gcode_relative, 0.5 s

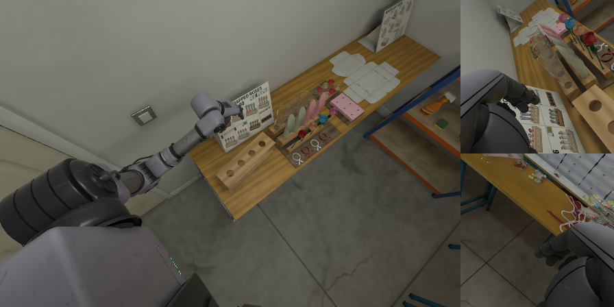R 212 -672 309, 9 1 -100, 9 -100 0, 96, tips 15 -12 123, 26 105 124, 5 106 125, -16 106 122, -40 102 103. L 475 359 421, 0 0 -100, -100 0 0, 96, tips 15 12 123, 26 -105 124, 5 -106 125, -16 -106 122, -40 -102 103. Base. Head 49 68. Camera 197 44 1094, 25 29 -93, 76 -65 0

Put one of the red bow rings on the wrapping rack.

M100 (base) 43.1 -74.2 14.1
